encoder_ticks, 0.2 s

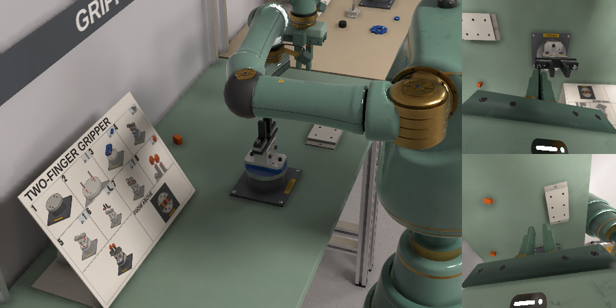R joints 106 57 -108 114 -117 96 -64, 422 -270 1045, -1 0 -100, -100 -1 1, 16. L joints 92 7 -87 90 125 -114 -71, 427 -32 1066, 0 0 -100, 19 98 0, 4. Torso joints 392. Base. Camera -87 1283 1923, 35 -74 -58, -92 -39 -6
3257,2696,822,3349,721,3146,1323,16,3097,2126,1063,3072,3470,753,1242,4,392,0,0,2048

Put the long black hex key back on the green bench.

3257,2697,822,3349,721,3146,1324,16,3112,2130,1061,3076,3481,760,1280,0,392,0,0,2048
